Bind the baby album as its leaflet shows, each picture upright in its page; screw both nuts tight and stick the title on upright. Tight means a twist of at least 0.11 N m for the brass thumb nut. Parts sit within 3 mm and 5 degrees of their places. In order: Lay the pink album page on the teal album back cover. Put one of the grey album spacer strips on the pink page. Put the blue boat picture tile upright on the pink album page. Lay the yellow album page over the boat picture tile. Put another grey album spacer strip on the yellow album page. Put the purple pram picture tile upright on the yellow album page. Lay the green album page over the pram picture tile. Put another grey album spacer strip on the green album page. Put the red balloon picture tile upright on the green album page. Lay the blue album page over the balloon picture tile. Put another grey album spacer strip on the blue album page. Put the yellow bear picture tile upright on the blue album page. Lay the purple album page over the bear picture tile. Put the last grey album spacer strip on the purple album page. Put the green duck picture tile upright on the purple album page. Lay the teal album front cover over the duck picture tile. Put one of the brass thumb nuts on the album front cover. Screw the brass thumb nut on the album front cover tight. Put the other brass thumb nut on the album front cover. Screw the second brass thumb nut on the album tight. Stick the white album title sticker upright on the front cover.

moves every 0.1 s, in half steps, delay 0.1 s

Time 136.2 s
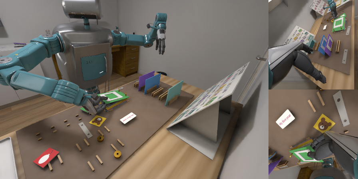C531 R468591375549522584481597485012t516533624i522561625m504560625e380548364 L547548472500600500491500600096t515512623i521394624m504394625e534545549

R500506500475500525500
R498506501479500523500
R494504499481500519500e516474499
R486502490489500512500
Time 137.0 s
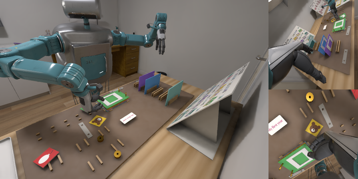C531 R463588371542549576461586466012t515533624i522561625m504560625e383539363 L547548472500600500491500600096t515512623i521394624m504394625e534545549

R489450490
R494472494
hold
hold
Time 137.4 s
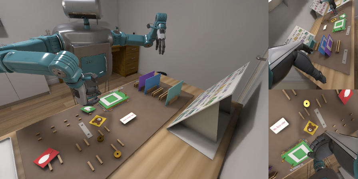C531 R461580370542549576461586466012t515533624i522561625m504560625e381535363 L547548472500600500491500600096t515512623i521394624m504394625e534545549

hold
B500499500
B500491500
R500500500 B500478500
B500463500
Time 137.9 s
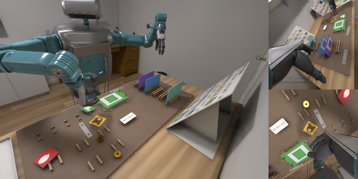C531 R460579368542549576461586466012t515533624i522561625m504560625e380535362 L545548471499600499491500600096t515512623i521394624m504394625e533545548

B500452500
B500447500
B500447500
B499453500
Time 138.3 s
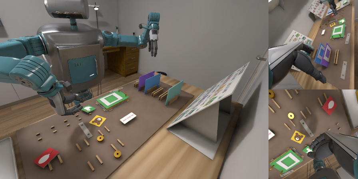C531 R444580352542549576461586466012t515533624i522561625m504560625e366535348 L530548455500600500491500600096t515512623i521394624m504394625e519545534

B499464500
B500479500
hold
hold
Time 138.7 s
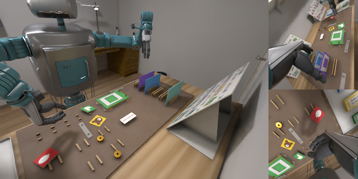C531 R434580342542549577462586466012t515533624i522561625m504560625e354535337 L519548445500600500491500600096t515512623i521394624m504394625e507545523

hold
hold
hold
hold
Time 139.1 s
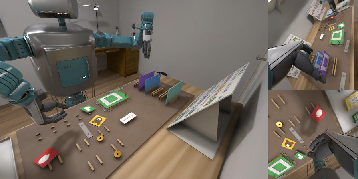C531 R435580343542549576461586466012t515533624i522561625m504560625e355535337 L520548446500600500491500600096t515512623i521394624m504394625e508545523

hold
Lm500503500
Li498500500m500520498
Li496500500m500547483
Li495500500m502557459
Li496500500m502541453
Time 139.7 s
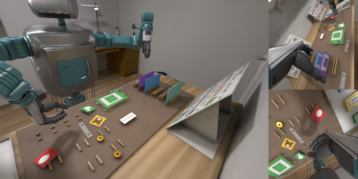C531 R435580343542549576461586466012t515533624i522561625m504560625e355535337 L520548446500600500491500600092t515512623i519394624m504415623e508545523

Lm502518465
hold
hold
L499510506500492500500t500499500i500505501m500500499
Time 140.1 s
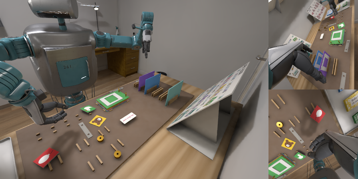C531 R435580343542549576461586466012t515533624i522561625m504560625e355535337 L520548446500600500491500600071t515512623i516395624m506456576e508545523

L500524512500482500500t500494501i500511501
L500548523500472500500t500488501i500516499
L500568533500466500500t500486500i500514494
L501582539500464500500t500487496i500513487
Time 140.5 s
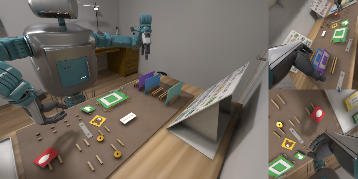C531 R435580343542549576461586466012t515533624i522561625m504560625e355535337 L520553448500600500479500598060t515507624i516406625m506457575e505545530

L499588540500464500500t500488489i501512484
L499594540500466500500t501487483i501510488
L500598538500466500500t500490486i501510494
L499598532498468501500t501489491i501508499
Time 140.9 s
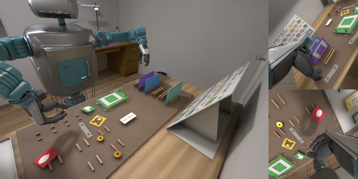C531 R435579343542549576461586466012t515533624i522561625m504560625e355535337 L520572457500600500454500589034t516489615i517423609m506457575e493533548

L500596526497472499500t500490497i500505500
L500580519499480498500t500498499m500500499
L499558510500486500500t500495499i501506498m500500497
L499532503t500499500i500501500m500500499
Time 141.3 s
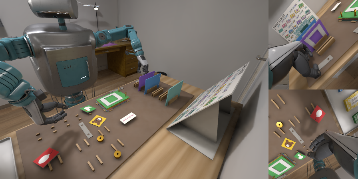C531 R435580343542549576461586466012t515533624i522561625m504560625e355535337 L520592463500600500437500578019t516478606i517430608m506457574e489527551

Lm500500501
Li500499501
Lt501499500i500499500
Li500499500
hold
